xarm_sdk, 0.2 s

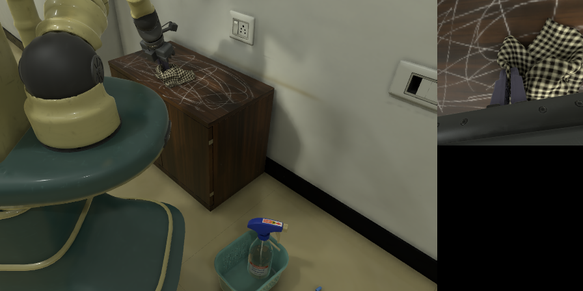R 89 654 432, 12 36 -92, 84 -53 -10, 5. Camera 312 -465 973, -2 78 -63, 100 2 0
arm.set_servo_cartesian([88.9, 654.2, 431.7, -173.9, -21.9, 55.2])
arm.set_gripper_position(37)

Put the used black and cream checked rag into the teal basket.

arm.set_servo_cartesian([112.5, 629.8, 432.4, -174.0, -21.8, 55.2])
arm.set_gripper_position(51)
